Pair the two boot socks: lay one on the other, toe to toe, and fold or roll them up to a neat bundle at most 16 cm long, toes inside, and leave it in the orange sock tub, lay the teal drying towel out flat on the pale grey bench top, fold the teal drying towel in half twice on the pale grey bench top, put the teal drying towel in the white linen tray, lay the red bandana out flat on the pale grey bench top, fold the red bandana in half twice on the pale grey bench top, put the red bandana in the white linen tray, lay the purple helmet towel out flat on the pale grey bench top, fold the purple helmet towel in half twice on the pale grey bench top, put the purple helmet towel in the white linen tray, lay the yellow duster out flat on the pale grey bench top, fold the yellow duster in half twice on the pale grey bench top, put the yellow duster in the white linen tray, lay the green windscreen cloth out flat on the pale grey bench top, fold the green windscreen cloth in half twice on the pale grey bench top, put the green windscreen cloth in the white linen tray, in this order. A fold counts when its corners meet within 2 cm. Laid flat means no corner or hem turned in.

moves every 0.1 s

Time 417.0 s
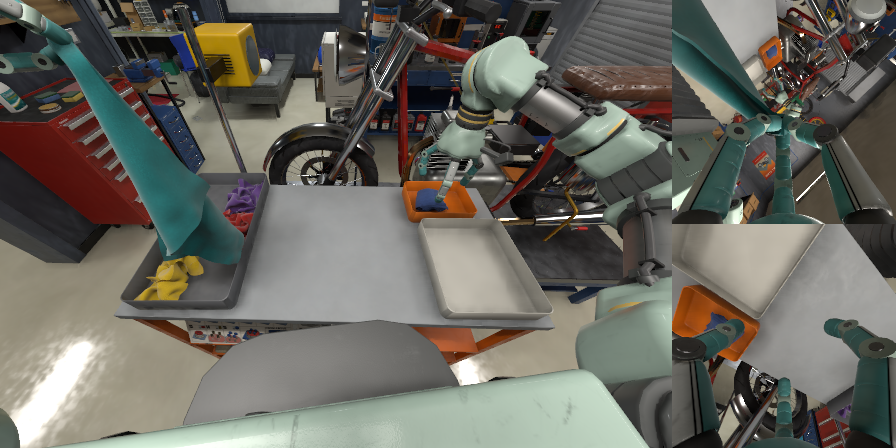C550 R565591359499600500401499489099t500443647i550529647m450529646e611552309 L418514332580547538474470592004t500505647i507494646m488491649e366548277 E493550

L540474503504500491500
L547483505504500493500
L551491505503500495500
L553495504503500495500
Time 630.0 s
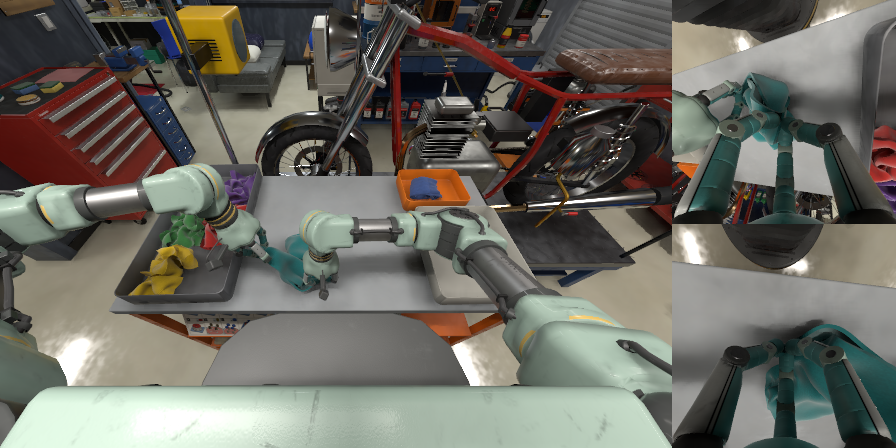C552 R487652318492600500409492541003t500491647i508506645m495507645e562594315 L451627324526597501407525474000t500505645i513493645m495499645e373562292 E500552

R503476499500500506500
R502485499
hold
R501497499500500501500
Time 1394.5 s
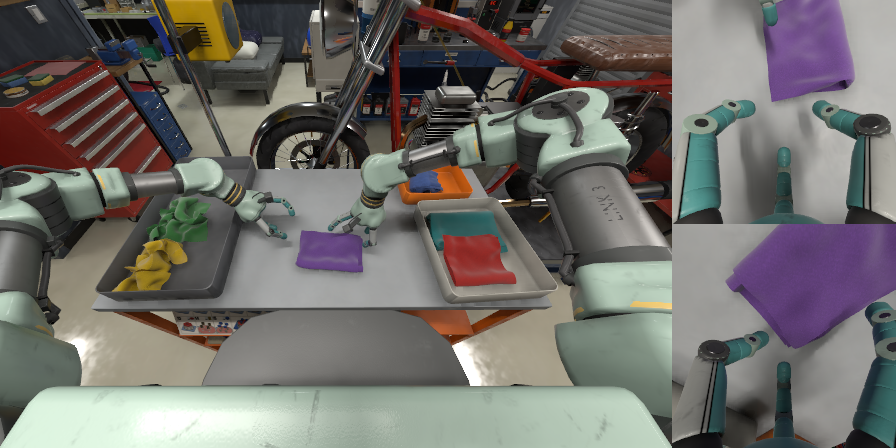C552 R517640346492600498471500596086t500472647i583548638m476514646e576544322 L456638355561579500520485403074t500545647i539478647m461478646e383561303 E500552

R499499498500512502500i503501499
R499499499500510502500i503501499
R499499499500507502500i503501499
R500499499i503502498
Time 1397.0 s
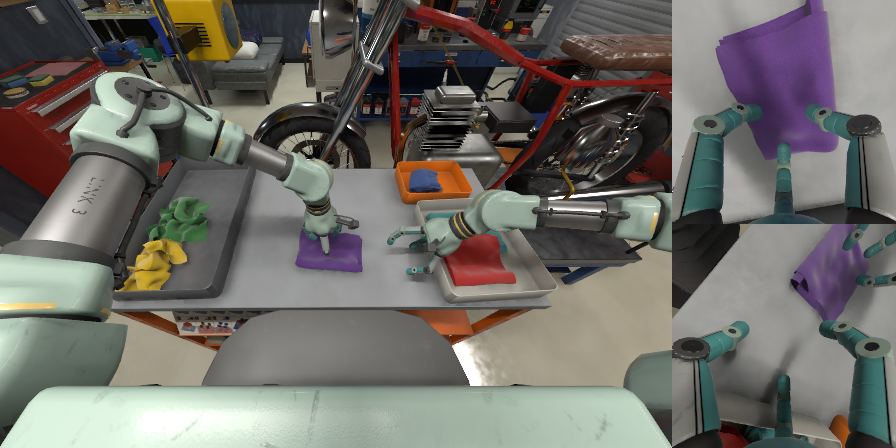C552 R546635328444582509487481597089t500448647i546526647m455526646e628555284 L489640342507600501514500401056t500536646i531482647m469482647e430540325 E500552

R503499485515482502500 L504503497500500501500
R503499485515482502500 L504503496
R502500486515482502500 L503503497500500501500
R502499487515482502500 L502502497500500501500
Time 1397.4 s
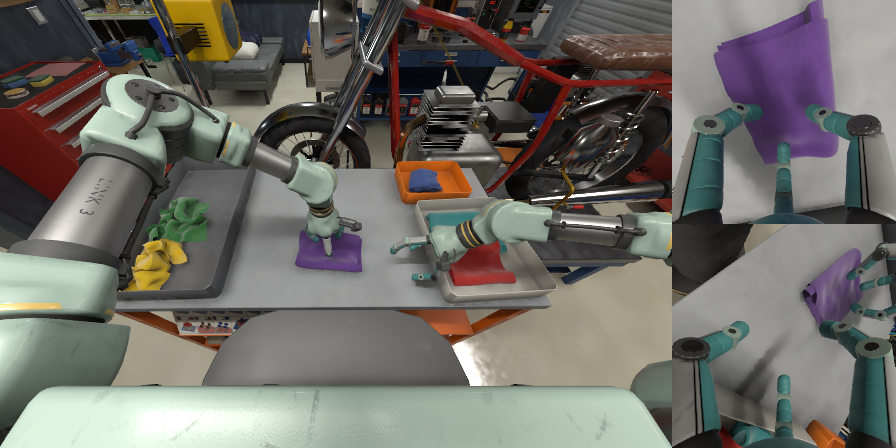C552 R547635324440579510469465588089t500448647i546526647m455526646e631558278 L491641341505600501514500401056t500536646i531482647m469482647e432541325 E500552

R501500487515482502500 L502502497500500502500
R502500488515483502500 L502502497
R501500488515482502500 L502502497
R501500489516482502500 L502502498500500501500
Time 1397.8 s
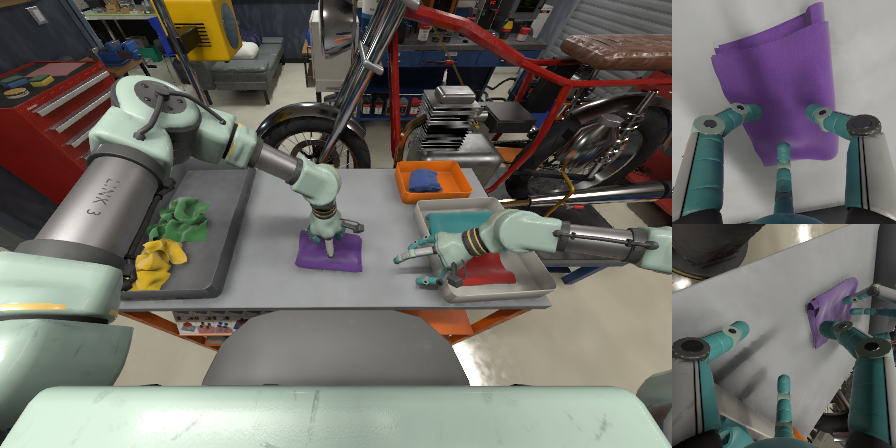C552 R548635321437576511455452575089t500448647i546526647m455526646e633560273 L492642341504600501514500401056t500536646i531482647m469482647e434541325 E500552

R501500490516482502500 L501502498
R501500491515482502500 L501502498500500501500
R501500492515483502500 L501502498500500501500
R500500492515482502500
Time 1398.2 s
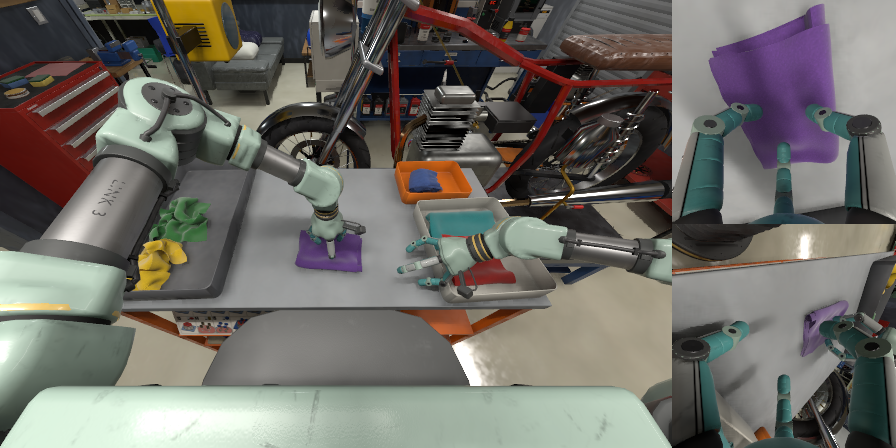C552 R548636318432573511442438552089t500448647i546526647m455526646e635562269 L492643341502600501514500401056t500536646i531482647m469482647e436542326 E500552

R500501492515482502500 L500501498500500501500
R500501493515482502500 L500500498500500502500
R500502494515482502500 L500500499
R500502496516482502500 L500500499
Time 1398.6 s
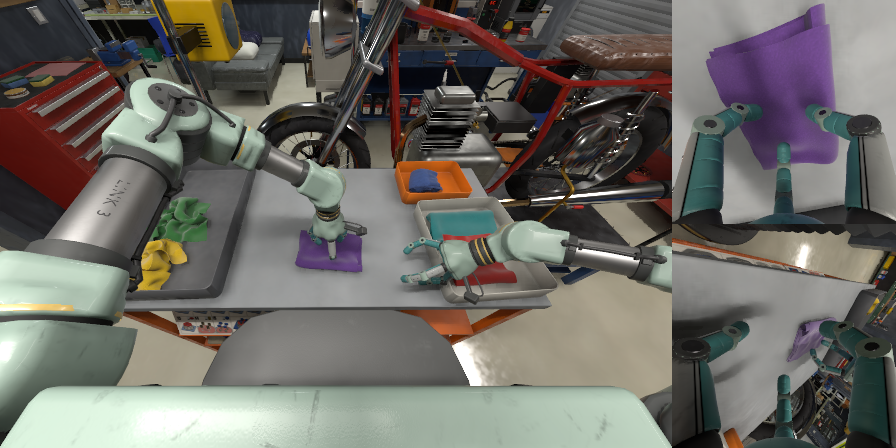C552 R549636316429569509435430529088t500448647i546526647m455526646e636564267 L493644341501600500514500401056t500536646i531482647m469482647e438542326 E500552

R500502497515483502500 L500500500500500501500
R500502498513485502500
R499501499510489502500t500499499 L499499499
R499500499506493501500
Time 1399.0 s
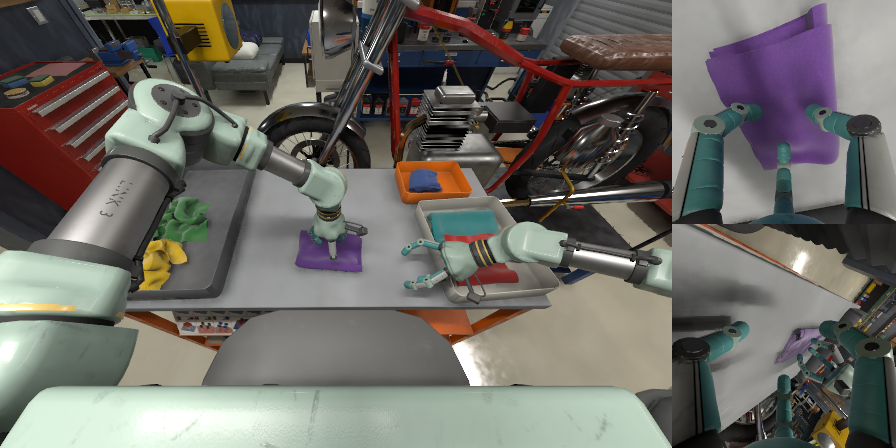C552 R549637316426567507434426508089t500448647i546526647m455526646e636566266 L493644341500600500514500401056t500536646i531482647m469482647e438542326 E500552

hold
L499499498500500500500
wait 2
L499499499
hold
L499502499
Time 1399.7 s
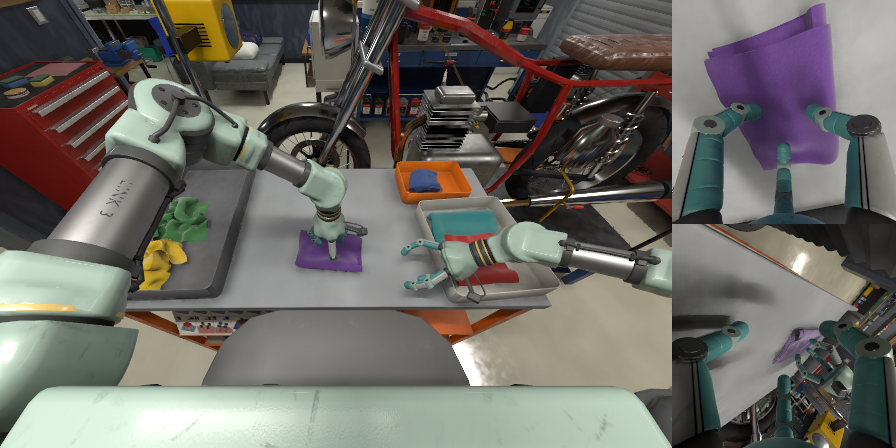C552 R549637316426567506434425506089t500448646i546526647m455526646e635567266 L493644341500600500514500401056t500536646i531482647m469482647e439542326 E500552

Rt500499501 L499505499e498512501
L499508499e497517501
Re499499504 L499509499e496520501
L499510499e498518501
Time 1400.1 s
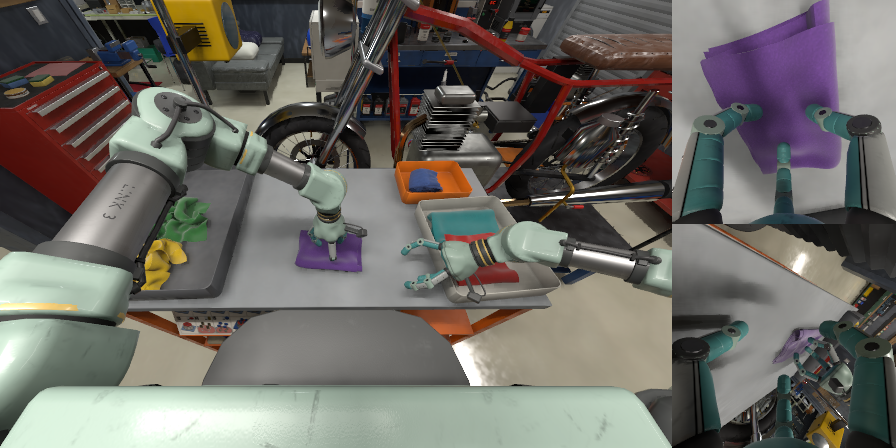C552 R549637316426567506434425506089t500447647i546526647m455526646e635566266 L493646341500600500514500401056t500536646i531482647m469482647e437546326 E500552

L500509499
hold
Rt500501499
hold
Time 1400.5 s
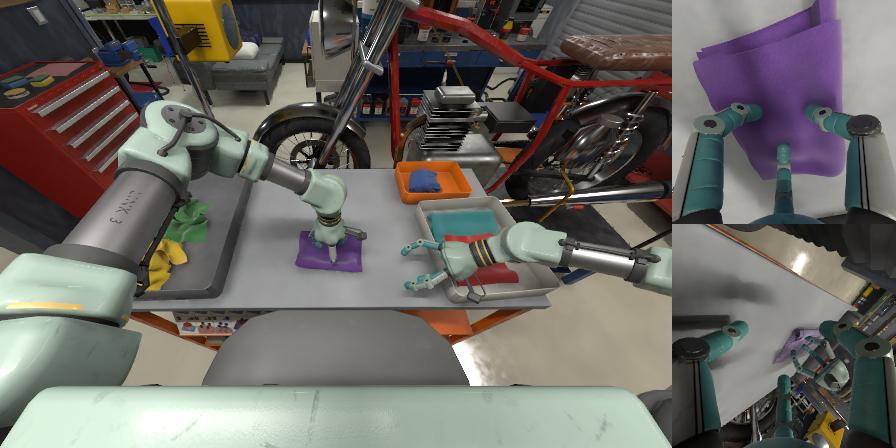C552 R549638316426567506434425506089t500447647i546526647m455526646e635566267 L493649341500600500514500401056t500536646i531482647m469482647e437549326 E500552

hold
hold
R499499498 L499500498500504500500m500501500
R499499497 L499500498500509500500
R498500495500501501500 L499500498500515500500
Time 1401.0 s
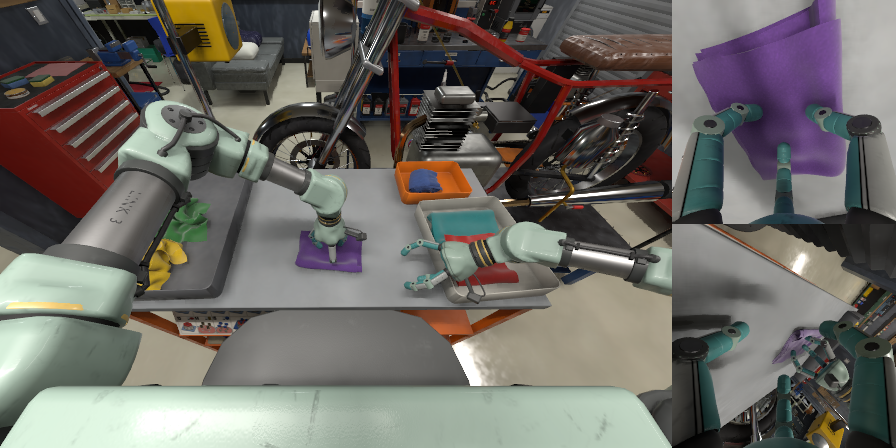C552 R549638316426567506434425506088t500448646i546526647m455526646e635566267 L493649341500600500511500401056t500536646i531482646m468482647e437550326 E500552

R497500494 L498500498500520500500
R497500494500502502500t500499501 L499500498500523500500
R497500494 L499500497500524500500i501501500
R497500494 L499500498500524500500
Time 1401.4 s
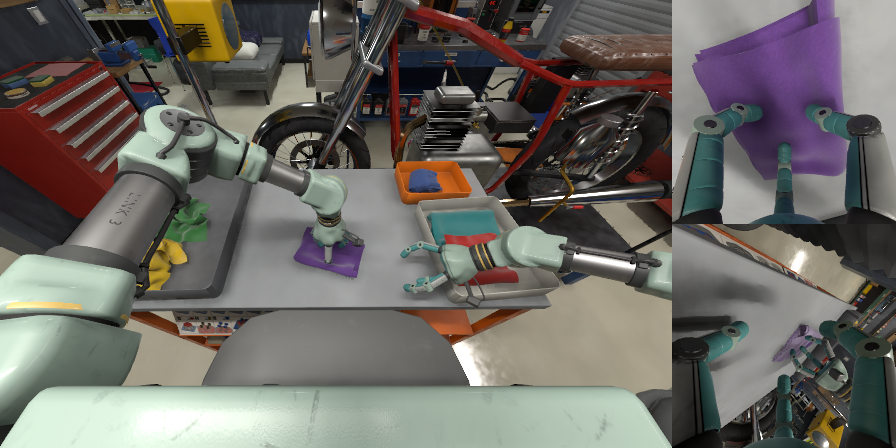C552 R548638314425565507435424507089t500447647i546526647m455526646e636566265 L493649341500600500488500401056t500536646i531482646m468483646e436551326 E500552

R497500494501501501500 L498500498500524500500i502501500m501499500
R497500494501502501500 L499500498500524500500t500499501
R497501494 L499500497500524500500
R498500494500502501500 L499500497500525500500i501500501
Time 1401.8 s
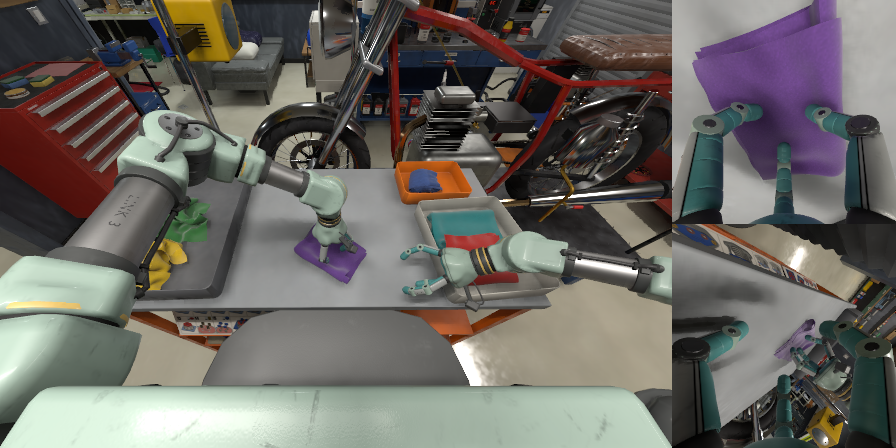C552 R547639313424564509436424508089t500447647i546526647m455526646e636567264 L493649340500600500462500407056t500536647i532482646m469482646e435553326 E500552

R498501493 L498500496500525500500
R498500493500502501500 L498500496500525500500t500501500m500499501
R497500493 L498500495500524500500
R496500494501502501500 L498500495500524500500
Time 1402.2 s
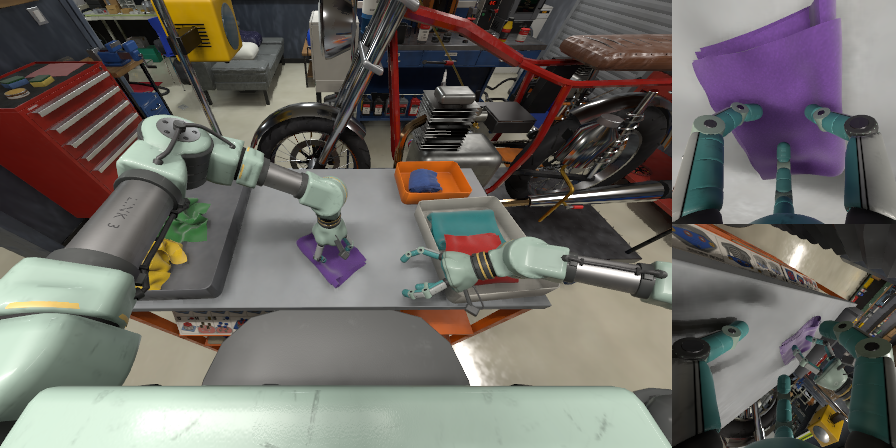C552 R547639311424564510437423509089t500447647i546526647m455526646e636567263 L493649340500600500441500419056t500535647i531482647m469482647e433554326 E500552

R496501494 L499500495500524500500
R497502494500501501500 L499500495500524500500t500501499
R498501494500501502500 L499500495500525500500m499500500
R498500494500502502500 L499500494500525500500i501500500
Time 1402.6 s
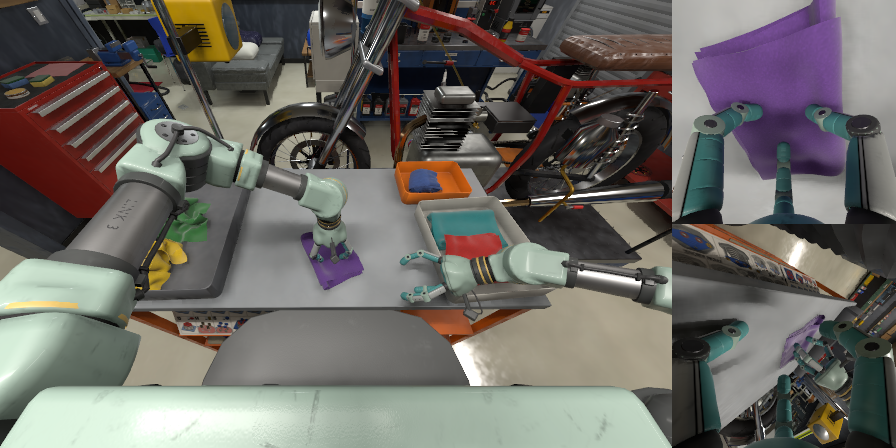C552 R546640309423563512438422509089t500447647i546526647m455526646e637567262 L493649338500600500420500440056t500536646i531482647m469482647e432556326 E500552

R498500494 L500500494500525500500
R497500494 L500500493500524500500
R497500494500501501500 L499500493500524500500
R497500494500502501500 L498500493500524500500
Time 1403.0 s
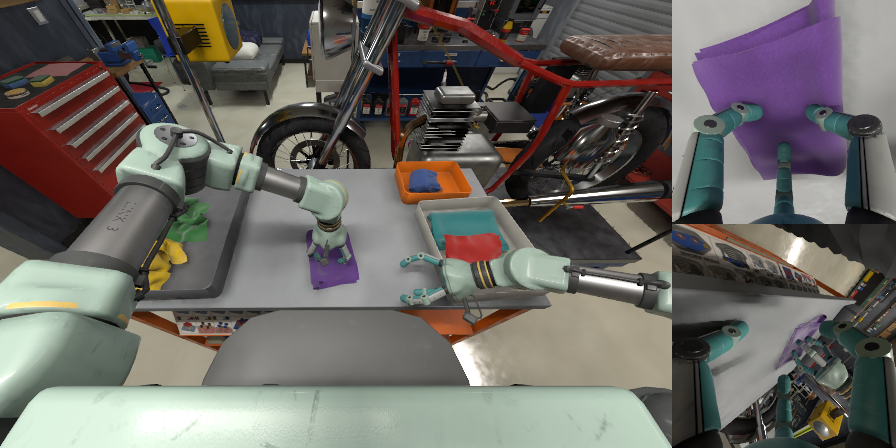C552 R546640308422562513439421510089t500447647i546526647m455526646e637568261 L493649337500600500408501461056t500536646i531482647m469482647e432557326 E500552

R497500493t500500499 L498499492500524500500
R497500493501502501500t500500499 L499499492500524500500
R497500493 L499499492500523501500m499499499
R497500495501501501500 L499499494500517501500
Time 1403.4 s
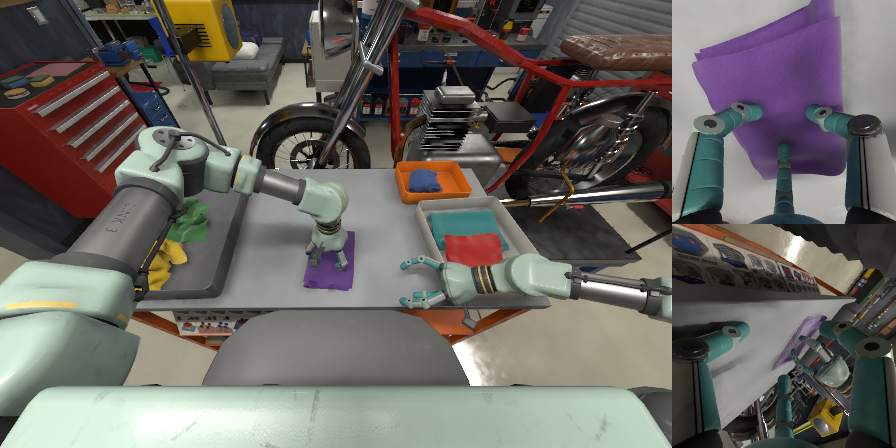C552 R546641306422561515440420511088t500448646i546526647m455526646e637568259 L494649335501600500401501487056t500536646i531482647m469482647e431558326 E500552

hold
R498499498t500498500 Lm500499500
Lt500497500i496503499m504502500
Rt500497501 Lt500492499i489506497m510506498
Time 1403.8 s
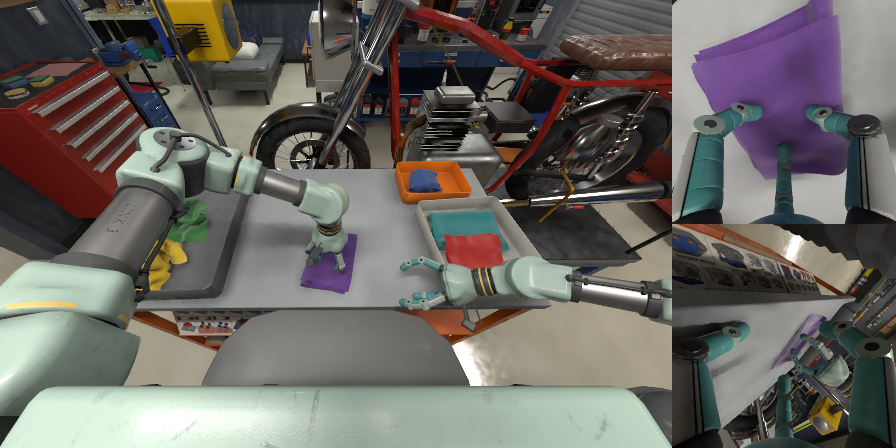C552 R545641306422560516441420511088t500449646i546526647m455526646e637568259 L493649334500600500400500499056t500536646i531482647m469482646e431559326 E500552

Lt500488497i483510494m516509495
Li488507496m512507496
Rt500497500 Lt500495499i495503499m505503499
Rt500496500 L499499499t500508503i512493504m489494504
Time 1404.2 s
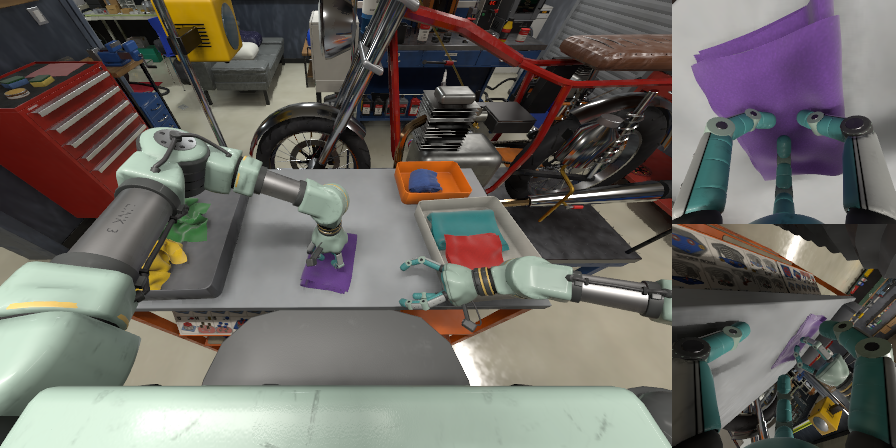C552 R545641306422560516441420511088t500449647i546526647m455526646e638568259 L493649334500600500400500498027t500525644i517490642m482490642e431559326 E500552

Lt500511503i515491504m486492504
Lt500510502
Li506496501
Rt500495500 Li503498501
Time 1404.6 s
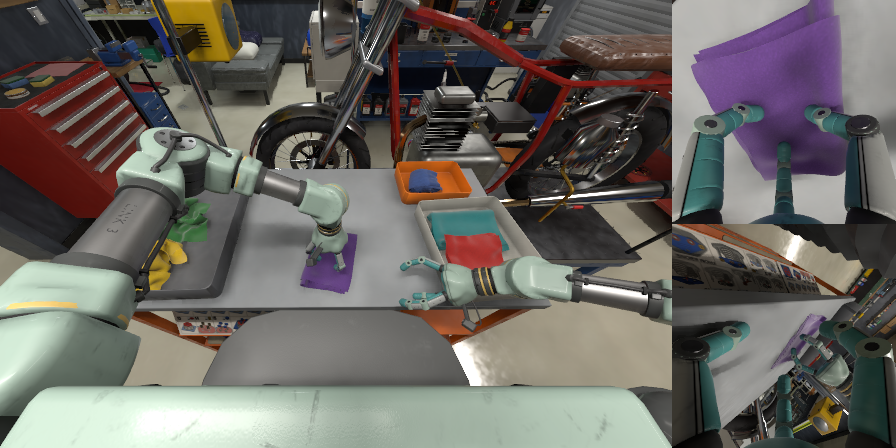C552 R545641306422560516441420511088t500449647i546526647m455526646e638568259 L493649334500600500400500498055t500536646i530482646m469482646e431559326 E500552

Li502499501m498499501
Li502499501
R498500498 L499500498500504499500i502499501
R498500497500501501500 L499500495500511499500
R497500495t500495500 L499500492500518500500
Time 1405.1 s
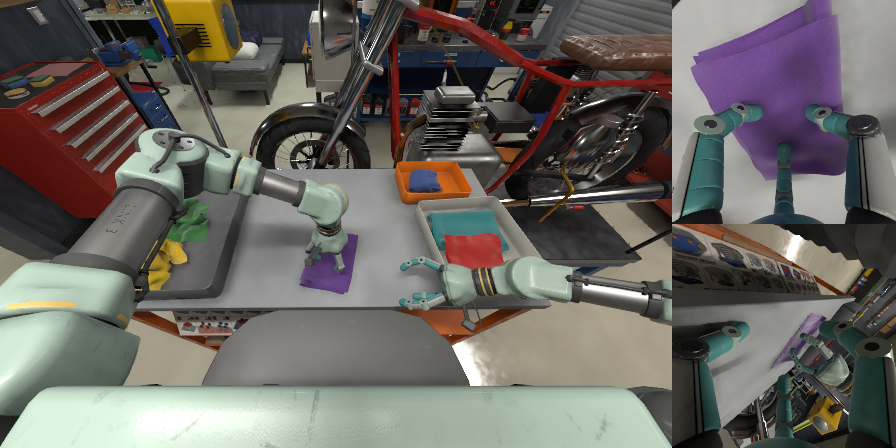C552 R545641305421560516441420511088t500449646i546526647m455526646e638568259 L494649333500600500400500505056t500536646i531482647m469482647e430559326 E500552

R497501494500502501500 L499500490500523500500
R496501493500502501500t500494500 L499500489500524500500
R497502492 L499500489500525500500i503500500
R496502492500502502500 L499500489500524500500m499499500
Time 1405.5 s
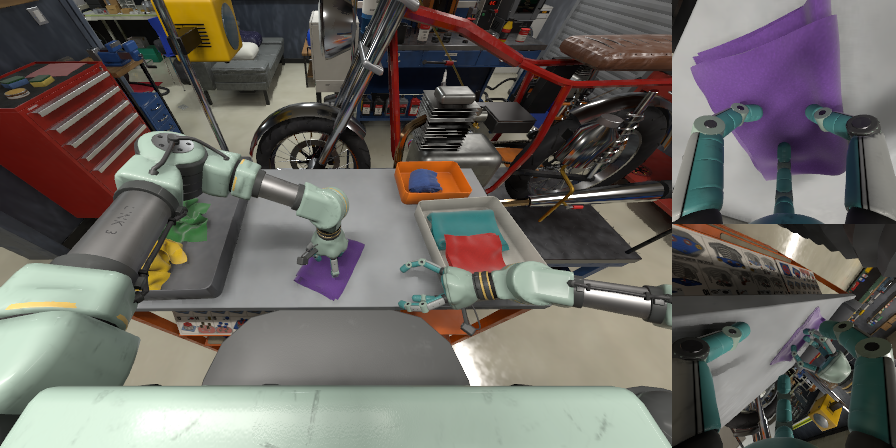C552 R545641304421559518442419512088t500449646i546526647m455526646e638568258 L494649330500600500405500531056t500536646i531482646m469482647e430560325 E500552

R496503492 L500500488500524500500
R496503492t500492501 L500500488500524500500
R496503493499501501500 L500500488500524500500
R496503492499502502500t500490501 L499500487500524500500i502499501m499499501
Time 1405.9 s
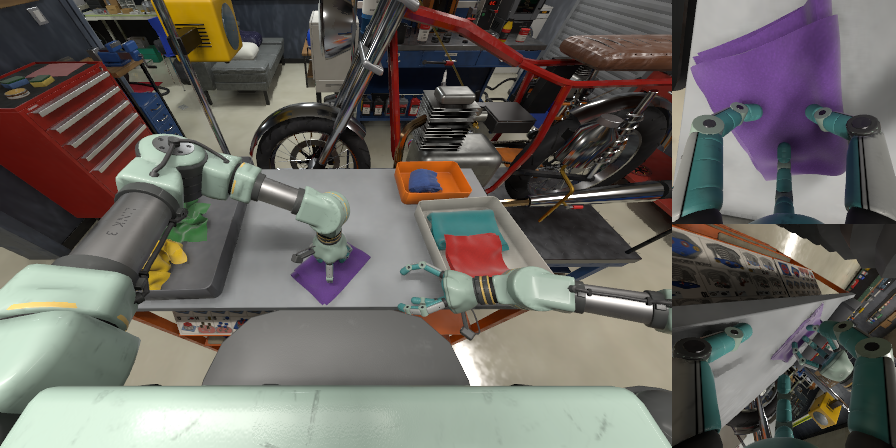C552 R544641303421558519443419512086t500452646i546526647m455526646e638568257 L494649327500600500415500552056t500536646i531482646m469482646e429561325 E500552

R495503492t500488500 L499500486500524500500
R495503491500502502500t500487500 L499500486500524500500
R495504491t500486500 L499500486500525500500
R495504491500502502500t500485500 L499500486500524500500i502500501
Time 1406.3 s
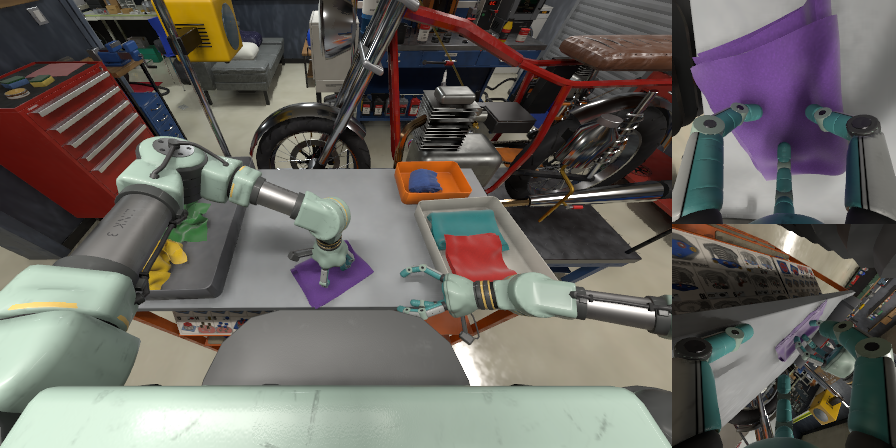C552 R544642301420557521445418513085t500453646i546526647m455526646e638569256 L494649323501600500432500573056t500536646i531482647m469482647e429562325 E500552

R495504491t500483500 L499501486500524500500
R495504491499502502500t500482500 L499501485500524500500m499498500
R495504491t500480500 L499500485500524500500
R495505490499502502500t500479500 L499500483500524500500i503499501
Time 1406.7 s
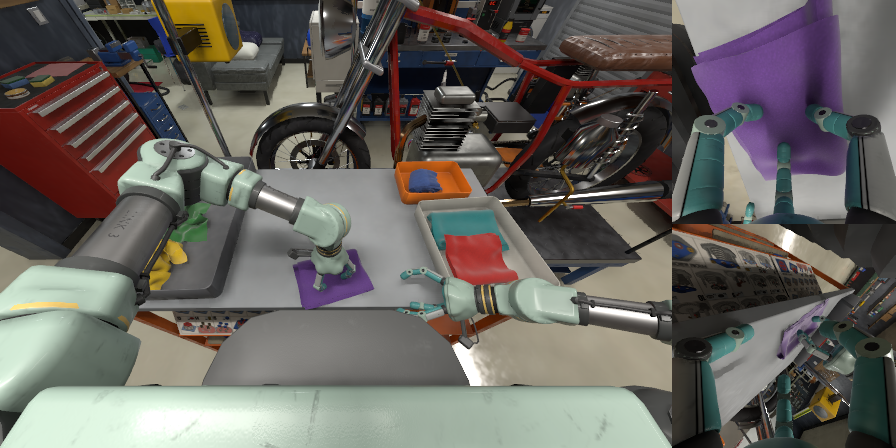C552 R543642300420556523446417513085t500454646i546526647m455526646e639569255 L494649318501600500457501590056t500536646i531482647m469482647e429563325 E500552

R494505490t500478499 L499500481500523500500
R494506489499502502500t500476499 L499500476500519500500
R494507487499503503500t500475499 L498500470m499499500
R494507486t500474499 L498501469
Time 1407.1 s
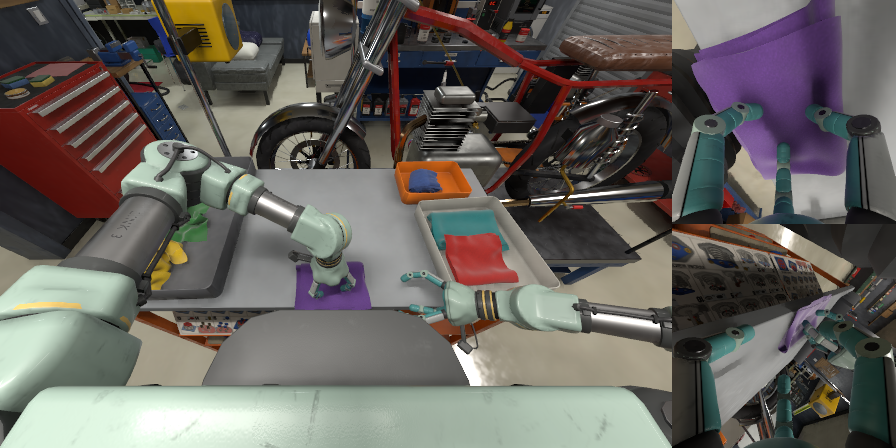C552 R543643297420554525448416514087t500450646i546526647m455526646e639569253 L494649311501600500475501597056t500536646i532483647m469481647e430564325 E500552

R493507486498502503500t500473499 L499501473i502498500m499500500
Rt500501500 L499500480
R496498496500501501500t500515501 L499500488500500500500
Rt500516501
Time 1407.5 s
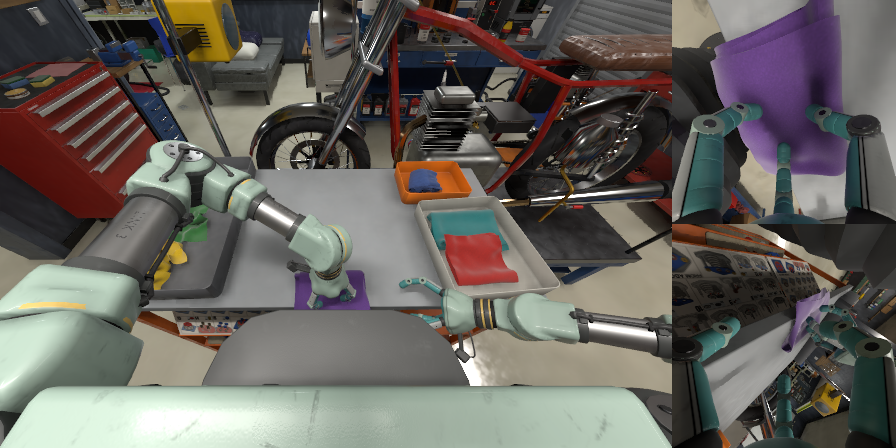C552 R542644295419553526450415516093t500441646i546526647m455526646e638572252 L494649305500600500476500597057t500536646i532482647m469482646e431564325 E500552

Rt500510501
Li502498500
hold
hold
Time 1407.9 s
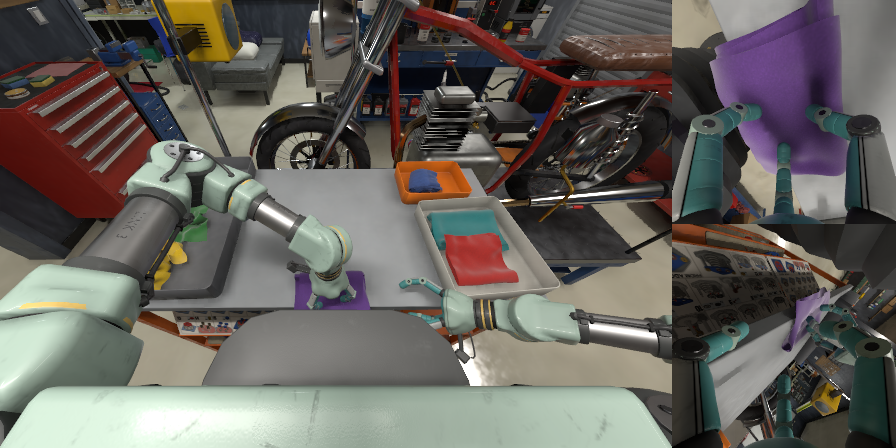C552 R542644295419553526450415516089t500447647i546526647m455526646e639572252 L494649305500600500476500597057t500536646i532482646m469482646e431564325 E500552

hold
R497499500 L499500499i501499501m499500501
R496498500
hold
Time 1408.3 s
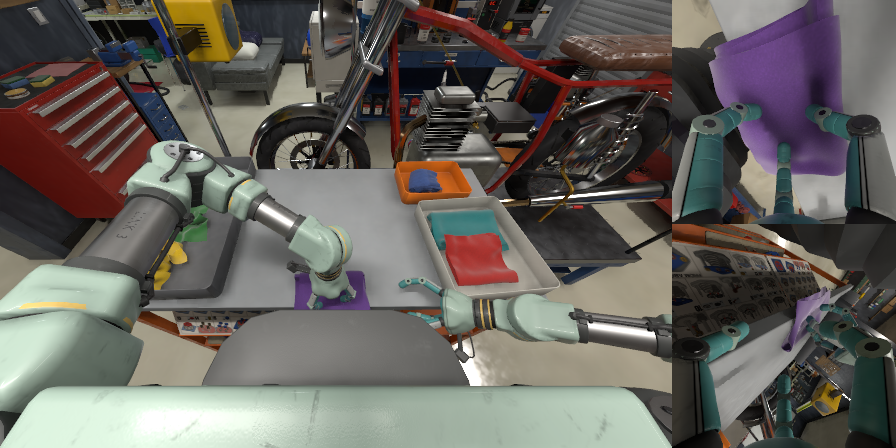C552 R541644295419553526450415516089t500448647i546526647m455526646e638572252 L494649305500600500476501597057t500536646i532482647m469482647e431564325 E500552

Li501499501
hold
Li500499500
hold
L499499499t500504501i503497500m496498500
R494496499501501502500 L499492499t500514501i512492500m487493500
R488494499501502504500 L500483499t500521500i519489499m481489499
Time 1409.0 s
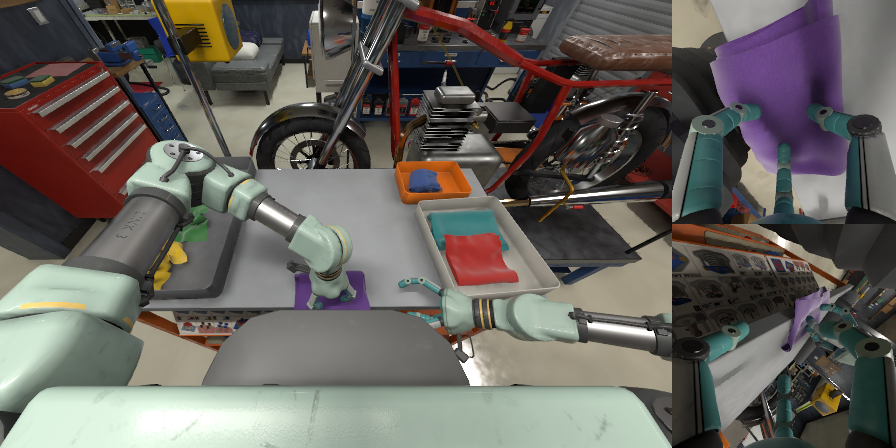C552 R541644295419552526450415516089t500448647i546526647m455526646e638572253 L494649305500600499476501597064t500540647i534479647m466481647e431564325 E500552

R485493499502503505500 L500476500499496498500t500520499i516491499m482490499
R485493499502503505500 L499473500498492496500t500507499i506497499m494496499
R489495499 L495477500496487493500t500498500i499501500m501500500
R491497499501501502500 L492482501495483491500t500495500m504502500
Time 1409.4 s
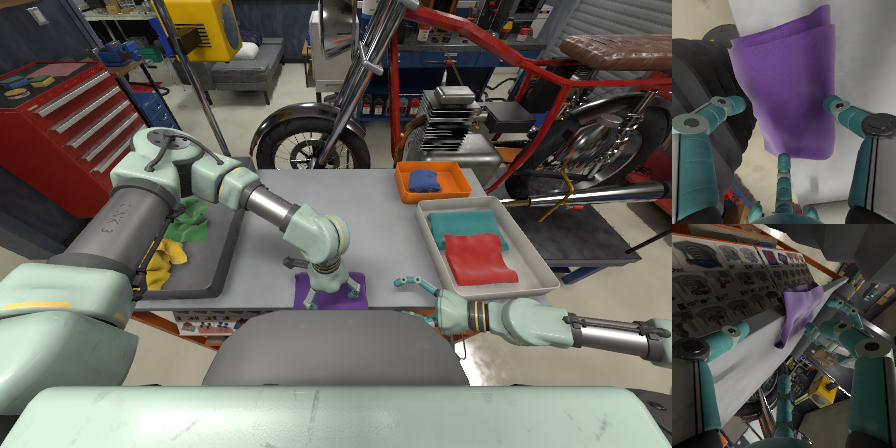C552 R537642295417547529455412516089t500448647i546526647m455526646e637575252 L494641305504600498469503595095t500556647i547472646m452472646e428558325 E500552

L488487502494481490500
R495499498 L486489503493480489500
R497500498 L483490504493480489500
R497500498 L481491504493480489500e450511481
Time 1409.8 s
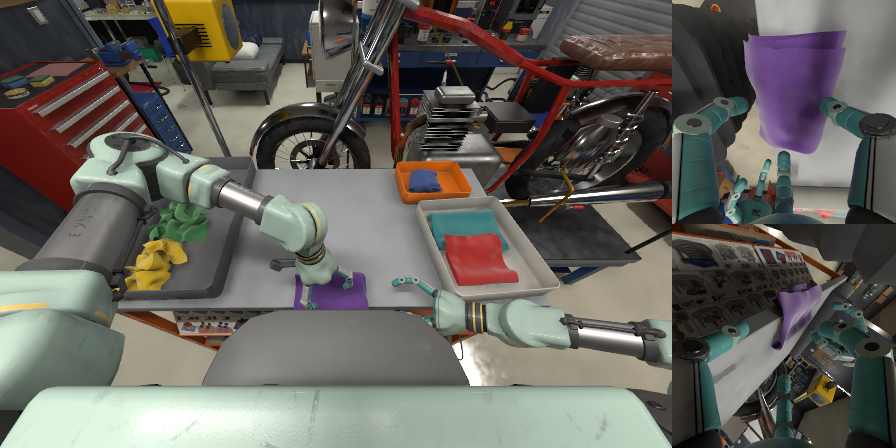C552 R535642295417547530456412516089t500448647i546526647m455526646e637576252 L490638306517598493450515586090t500553647i546473646m454474646e414559322 E500552

R498500499 L480492504493480489500
R498500499 L478493504493480489500
R499500499 L477493504494480489500
R499501499 L476494504494480489500
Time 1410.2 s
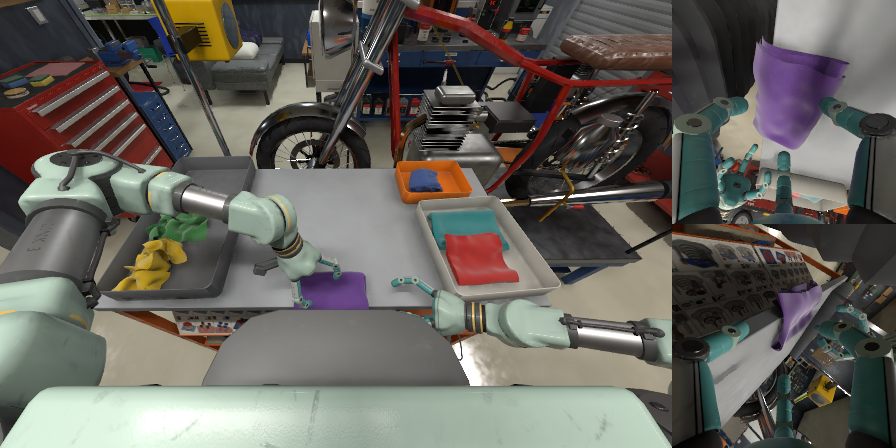C552 R535642295417547530456412516089t500448647i546526647m455526646e637576253 L484635308530595490435528571090t500553647i546473646m454474646e398561315 E500552

L475495504494480490500
R499501499 L475496503493481490500
R499501499 L476497502493481489500
R498501498 L477498500493480489500
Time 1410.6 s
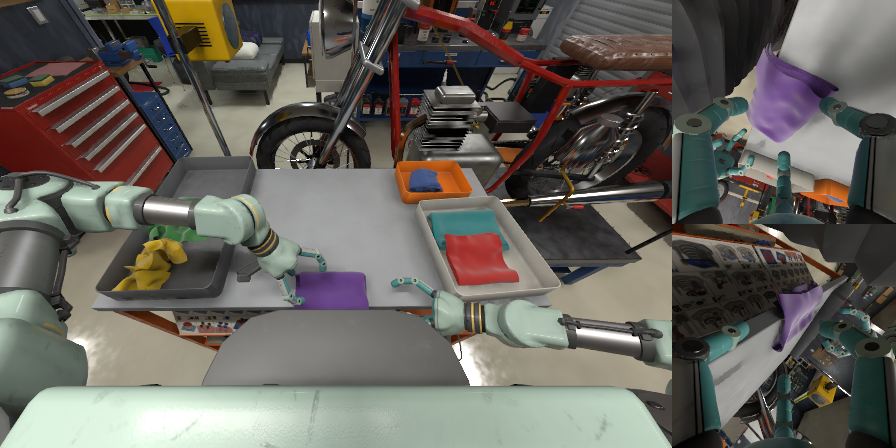C552 R535643295417547530456412516089t500448647i546526647m455526646e637577253 L477633310543590492425540553090t500553647i546473646m454474646e384564304 E500552

R498501498 L477499498493480489500
R497501498 L478499497493480488500
R497501499 L478500493493482487500
R497501499 L478500489494483486500
